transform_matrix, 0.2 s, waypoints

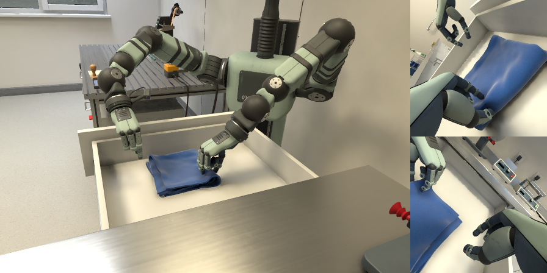R 641 -182 852, 2 22 -98, 70 69 17, 10, tips 13 23 104, 13 56 105, 5 36 62, -8 34 56. L 561 -16 800, 5 -7 -100, -70 71 -8, 12, tips 12 -22 105, 13 -57 105, 6 -36 62, -8 -34 55. Camera 1155 200 1221, -83 -32 -45, -38 92 4
right matrix: -0.712 0.702 0.023 0.641 0.688 0.692 0.218 -0.182 0.137 0.171 -0.976 0.852; gripper: 0.010; thumb: 0.013 0.023 0.104; index: 0.013 0.056 0.105; middle: 0.005 0.036 0.062; ring: -0.008 0.034 0.056
left matrix: -0.713 -0.700 0.048 0.561 -0.701 0.710 -0.067 -0.016 0.013 -0.081 -0.997 0.800; gripper: 0.012; thumb: 0.012 -0.022 0.105; index: 0.013 -0.057 0.105; middle: 0.006 -0.036 0.062; ring: -0.008 -0.034 0.055

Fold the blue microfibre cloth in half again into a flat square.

right matrix: -0.712 0.702 0.023 0.640 0.688 0.692 0.218 -0.182 0.137 0.171 -0.976 0.852; index: 0.013 0.055 0.105
left matrix: -0.713 -0.700 0.047 0.559 -0.701 0.710 -0.067 -0.014 0.013 -0.080 -0.997 0.800; gripper: 0.017; thumb: 0.012 -0.019 0.105; index: 0.013 -0.059 0.105; middle: 0.006 -0.036 0.063
